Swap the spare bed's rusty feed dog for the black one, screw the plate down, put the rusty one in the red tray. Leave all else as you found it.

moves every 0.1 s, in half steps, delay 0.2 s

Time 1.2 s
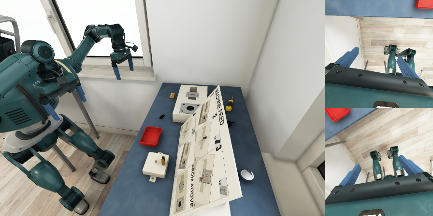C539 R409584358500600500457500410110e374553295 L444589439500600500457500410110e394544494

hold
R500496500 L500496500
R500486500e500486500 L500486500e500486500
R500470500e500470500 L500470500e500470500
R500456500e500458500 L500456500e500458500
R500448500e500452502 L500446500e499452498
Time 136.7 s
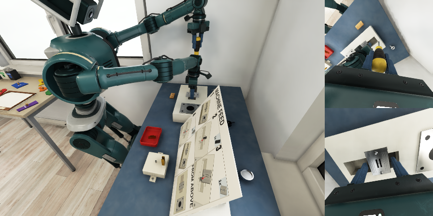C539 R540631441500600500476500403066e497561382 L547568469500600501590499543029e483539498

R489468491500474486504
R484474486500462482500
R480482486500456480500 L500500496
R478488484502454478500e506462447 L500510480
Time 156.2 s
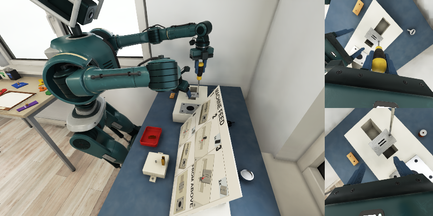C539 R525623433533586538574500433080e499547343 L547593440500600500599500512029e488551483

L502504498500626498500e500498502
L502504498500626500500e500500500
L502504498498624500500e500502500
L500504498500624500500e500500502
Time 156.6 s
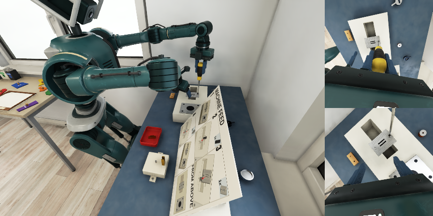C539 R525623433534586538574500433080e499547343 L548593440500600501572500430029e488550483

L500504498498624500500e500502500
L500504498500626500500e498502502
L498504498500626500500e500502502
L498504498500624500500e500502502
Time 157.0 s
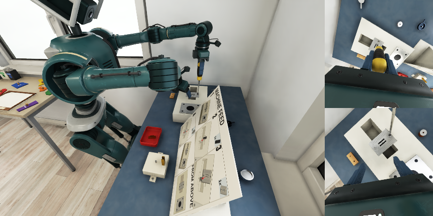C539 R525623433533586538574500433080e499547343 L548593439500600500491500400029e488550483

L498504500498624500500e502500504
L498504502498624502500e500500502
L498504500500624500500e500500502
L498504500500624500500e500502502
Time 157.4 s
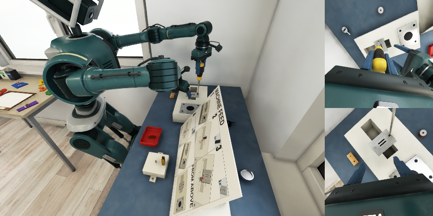C539 R525623433533586538574500433080e499547343 L548594439500600500417500444029e488550483

L500504502500624500500e500502502
L500504502500624502500e500500500
L500504502500624500500
L500504502500626500500
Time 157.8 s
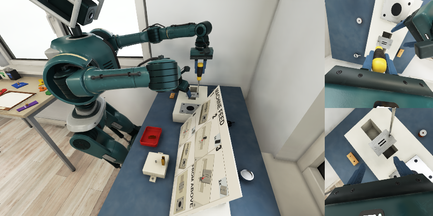C539 R525623433534586538574500433080e499547343 L548594439500600500404500529029e488550484

L500502502500616500500
L502494502500574500500
L502486502500522500500
L500484500500456500500e498486498
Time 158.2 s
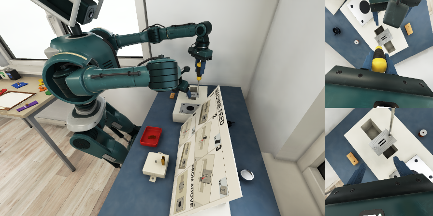C539 R525623433533586538574500433080e499547343 L547594439499600500460500592029e488550484

L498490498502406500500e498490498
L500498498500382500500e500496500
L502498498500378500500
L500500500500376500500
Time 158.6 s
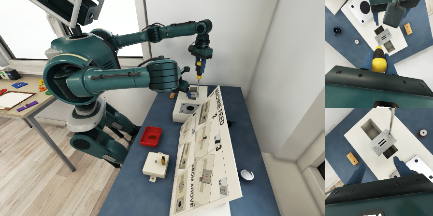C539 R525623433533586538574500433080e499548343 L547592439499600500443500582029e488549483

L500500498500374500500
L500500498500376500500e500498498
L500500498500376500500e500496498
L502498500500376500500e500498498
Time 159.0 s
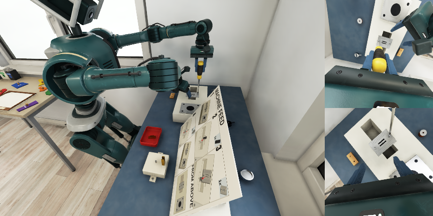C539 R525623433533586538574500433080e499547343 L548591439500600499400500508029e488549483

L502498500500376500500e500500498
L502500500500376500500e500500498
L502500500500374500500e500500498
L502500500498376500500
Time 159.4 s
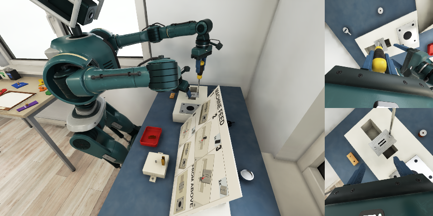C539 R525623433533586538574500433080e499547343 L548591439500600500431500428029e488549483

L500500500498376500500
L500500502500376500500
L500500504500376500500e500496502
L500500502500376500500e500494502
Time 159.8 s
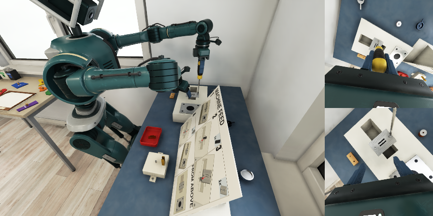C539 R525623433533586538574500433080e499547343 L548591439500600499512499401029e488549483

L498498502500374500500e500496502
L498498500500376500500e500500502
L498500502500376500500e500502502
L500498502500376500500e498500502
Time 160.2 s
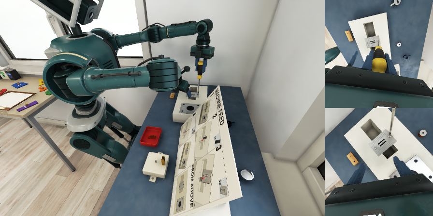C539 R525623433533586538574500433080e499547343 L548591440500600500585500447029e488549483

L498502502500382500500e500504502
L500498500500424500500e498500502
L500500500500470500500
L500500500
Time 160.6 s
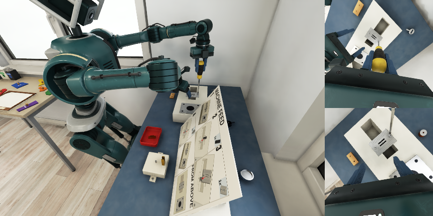C539 R525623433533586538574500433080e499547343 L548591440500600500595500531029e488549483

hold
L500502500
L500510502
L498520502500508500500
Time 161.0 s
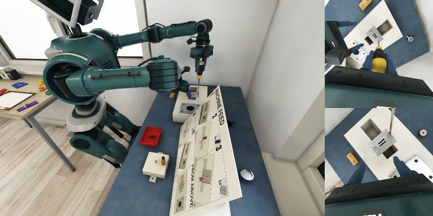C539 R525623433533586538574500433080e499547343 L547591440500600500590500543029e488549483

L500516502500548500500
L502508500500594500500
L502506500500620500500
L502506498500626500500e500496498
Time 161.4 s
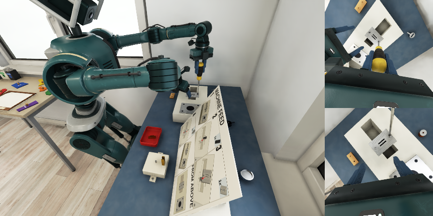C539 R525623433533586538574500433080e499547343 L547594440500600500597500522029e488551484

L502506498500626500500
L502506498500624500500
L502506498500624500500
L500506498500626500500e500500500
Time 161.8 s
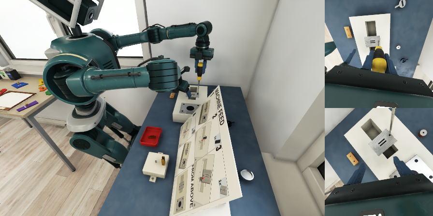C539 R525623433533586538574500433080e499547343 L548594440500600500579500439029e488550484

L500506498500626500500e500498500
L500506498500626500500e498498502
L500506498500626500500
L498506500500626500500
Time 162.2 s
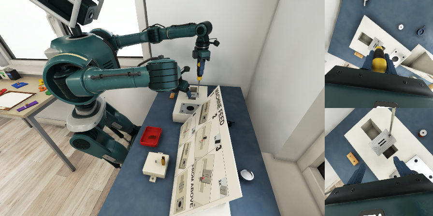C539 R525623433533586538574500433080e499547343 L548594440501600500503500400029e488550483

L498506500500626500500
L498506500500626500500
L498506500500626500500e500498502
L500506502500626500500e500496502
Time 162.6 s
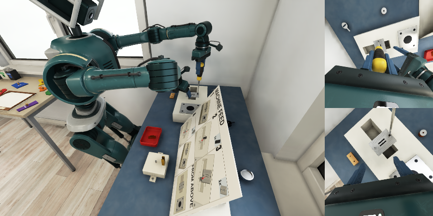C539 R525623433533586538574500433080e499547343 L548594439500600499424500435029e488550484

L500506502502626500500e500498502
L500506502502626500500
L500506502502626500500
L500506502500626500500
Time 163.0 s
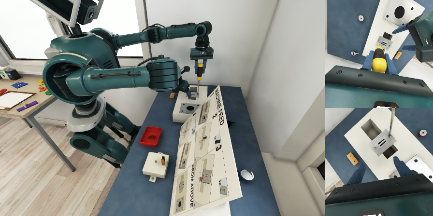C539 R525623433533586538574500433080e499547343 L548594439500600499402500518029e488550484

L500506502500626500500e500498500
L500504502502618500500e500496500
L500496502502576500500e500494498
L500488500500522500500
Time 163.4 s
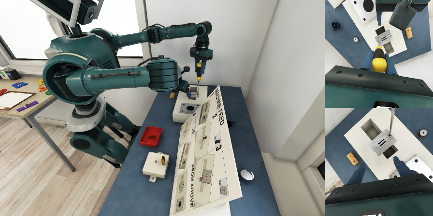C539 R525623433533586538574500433080e499547343 L547594439499600499452500588029e488550484

L500486500500456500500
L500488500502406500500
L500498498502382500500
L500500498500378500500e500498500
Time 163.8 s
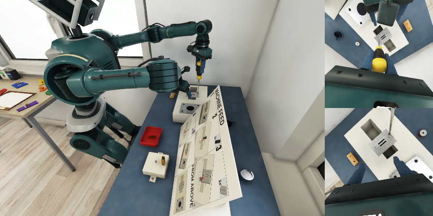C539 R525623433533586538574500433080e499547343 L547592439499600500452500588029e488549484

L500500498500376500500e500496500
L500498500500376500500e500496500
L500500498500376500500
L502500498500376500500
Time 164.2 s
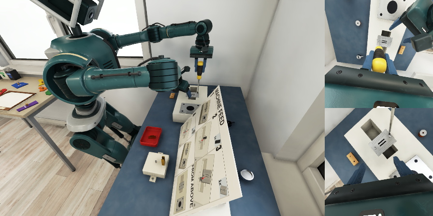C539 R525623433533586538574500433080e499547343 L548592439500600500402500519029e488549483

L502500500500376500500e500498498
L502500500500376500500e498496500
L502498500500376500500e500498500
L502498500500376500500
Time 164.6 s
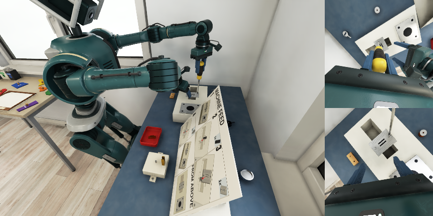C539 R525623433533586538574500433080e499547343 L548592439500600500423500436029e488549483

L500500500500376500500
L500502502500376500500e498500502
L500500502500376500500e498496502
L502498502500374500500e496498502
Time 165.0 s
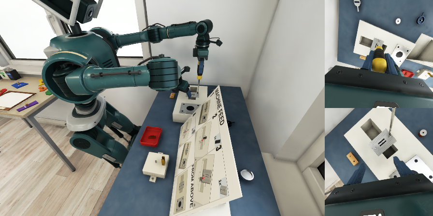C539 R525623433533586538574500433080e499547343 L548592439500600500501500400029e488549483

L500498502500376500500e500500502
L500500502500376500500e500500502
L498500502500376500500e500500504
L498500500500374500500e500502502
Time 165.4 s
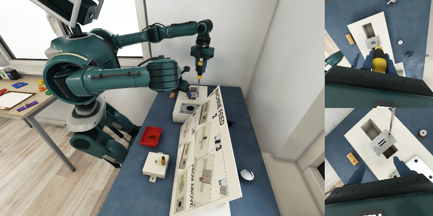C539 R525623433533586538574500433080e499547343 L548592440500600500578500438029e488549483

L498500500500374500500e500502502
L498500500500384500500e500502502
L500498502500426500500
L500500500500470500500
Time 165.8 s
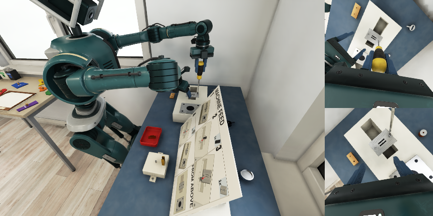C539 R525623433533586538574500433080e499547343 L547592440500600500598500522029e488549483

L500500500
hold
L500500500
L500510500
L500518500500506500500
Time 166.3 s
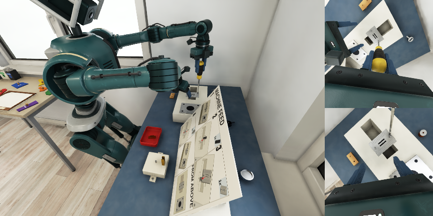C539 R525623433533586538574500433080e499547343 L547592440500600500590500543029e488549484

L500516502500546500500
L502506500500590500500
L502506500500614500500
L502506500502618500500e500496498
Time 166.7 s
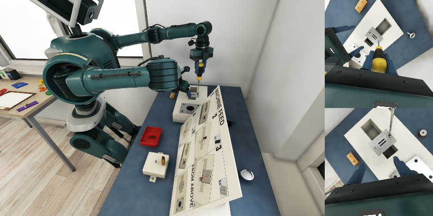C539 R525623433533586538574500433080e499547343 L547594440500600500597500523029e488550484

L502506500500618500500e500494500
L502506500500620500500
L502506498500620500500
L500506498500620500500
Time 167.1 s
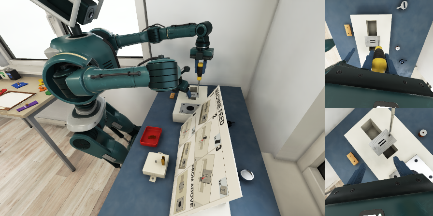C539 R525623433533586538574500433080e499547343 L548594440500600500583500444029e488550484

L500506498500618500500
L500506498500618500500e498498502
L498506498500620500500e498496502
L498506498500622500500e500500502
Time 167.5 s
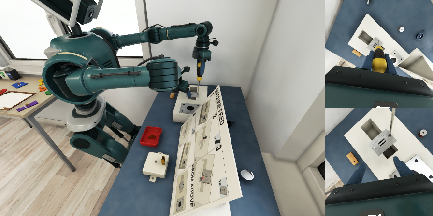C539 R525623433533586538574500433080e499547343 L548594440500600500514500401029e488550483

L498506500500622500500e502504502
L498506500500620500500e502502502
L498506500500622500500e500502502
L498506500500620500500e500502502
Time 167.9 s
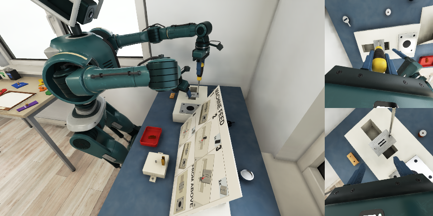C539 R525623433533586538574500433080e499547343 L548594439500600499436500423029e488550484

L500506502500606502500e498502500
L500506500500586502500e500502498
L498506500502566500500
L498506500502548500500
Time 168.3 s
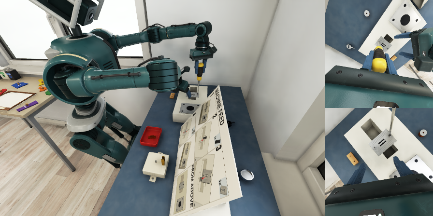C539 R525623433533586538574500433080e499547343 L548594439500600499401500487029e488550484

L498506500500530500500
hold
hold
hold
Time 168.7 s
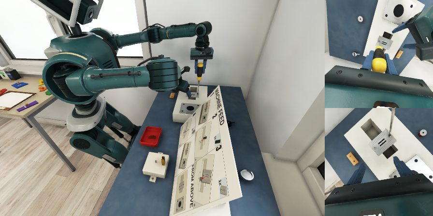C539 R525623433533586538574500433080e499547343 L548594439500600499401500512029e488550484

L500500498500496502500
L500492498500486502500
L500484498500482502500
L498478498500478500500
L492484501500446500500
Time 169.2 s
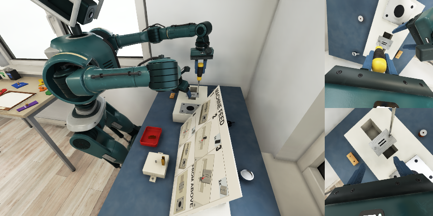C539 R525623433533586538574501433080e499547343 L548594439500600500400500508029e488550484

L486494503500406500500e498496516
L485500506500384500500e496498521
L485500506500380500500e496500521
L485500506500380500500e496502521
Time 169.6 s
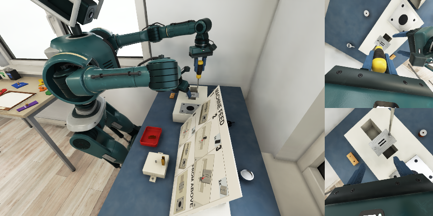C539 R525623433533586538574500433080e499547343 L546591439500600500405500470029e488548485

L483500506500380500500e496502521
L483500506500378500500e494502521
L483500506500380500500e496502519
L483500506498380500500e498502518
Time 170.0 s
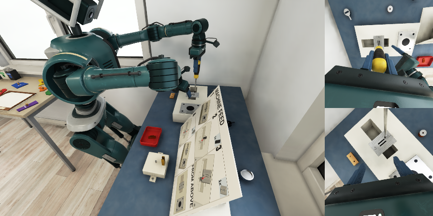C539 R525623433533586538574500433080e499547343 L543591441501600500460500408029e487548489

L483500506498380500500e494502521
L483502506500380500500e494502519
L481500506500380502500e494502519
L481498506500378500500e494500519
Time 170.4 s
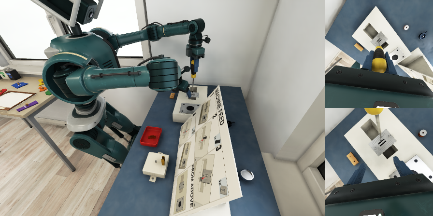C539 R525623433533586538574500433080e499547343 L539591442501600500543499410029e486549493

L481502508500382500500e494502519
L485502506500398500500e494500517
L486500503500418500500
L490500503500440500500
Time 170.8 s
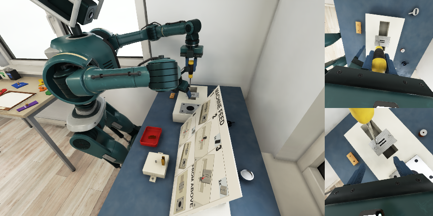C539 R525623433533586538574501433080e499547343 L535591443501600501596500473029e485549497

L494500503500458500500
L496500500500476500500
hold
hold
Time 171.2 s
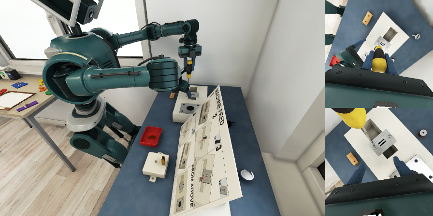C539 R525623433533586538574500433080e499547343 L533591444500600501598500520029e484549499

hold
L498502496
L495502494
L497502494
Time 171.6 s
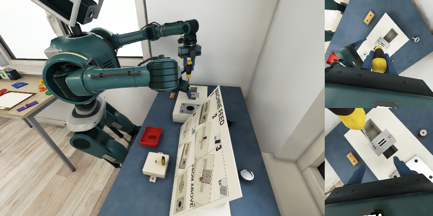C539 R525623433533586538574500433080e499547343 L533591444500600501597500524029e484549499

hold
L500500500
hold
L500502500
L500508500
L500514500500508500500
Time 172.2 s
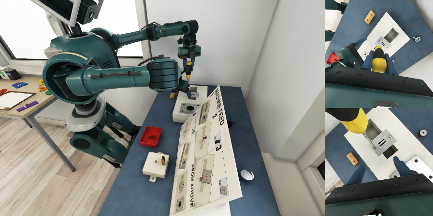C539 R525623433533586538574500433080e499547343 L532592443500600501597499524029e484550499

L500510500500548500500
L500506498500594502500
L500506498500620502500e500500498
L500506498498626502500e498498502
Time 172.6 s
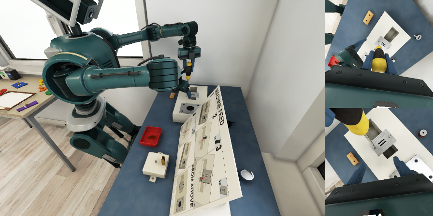C539 R525623433533586538574500433080e499547343 L532593443501600501599499511029e484551499

L500506498498626502500e498502502
L500506498498626502500e500504500
L498506498498626500500e500506502
L498506498498626502500e500504502
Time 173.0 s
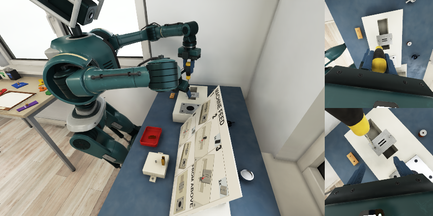C539 R525623433533586538574500433080e499547343 L532593443501600501573500432029e484550499

L498506498498624502500e500504502
L498506498498624502500e500502500
L498506498498626502500
L498506498498626502500
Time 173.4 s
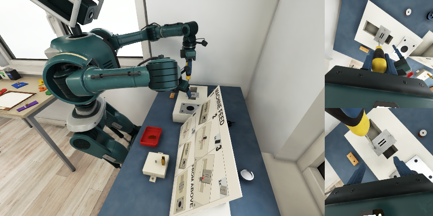C539 R525623433533586538574500433080e499547343 L532593443501600500493500400029e484550499

L498506496500626502500
L498506498500626502500e502502500
L498506498498628502500
L498506500498626504500
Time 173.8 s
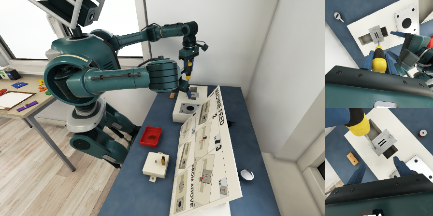C539 R525623433533586538574500433080e498548343 L532593443501600500419501442029e484551499

L498506498500624502500
L498506498500624502500
L498506500500626502500e500500500
L498506500500626504500e500498498
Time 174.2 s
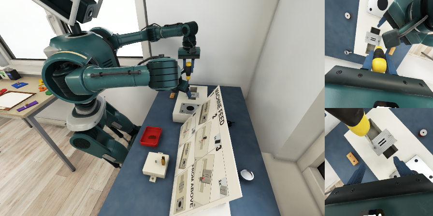C539 R525623433533586538574500433080e499547343 L532593443501600500404501527029e484551499

L498506500500624504500
L498504500500616502500
L498496500498576502500
L498488500498522502500
